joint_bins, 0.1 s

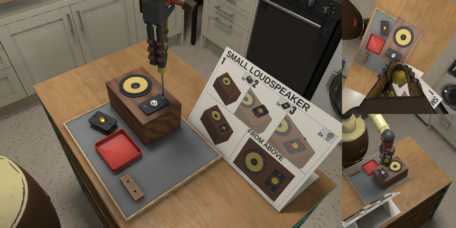R joints 14 12 20 78 0 70 -122, 622 -151 305, 0 0 -100, 95 30 0, 30. Torso joints 255. Camera 120 -608 803, 52 43 -74, 64 -77 0

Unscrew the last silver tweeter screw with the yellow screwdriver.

128 129 128 127 128 129 172 41 128
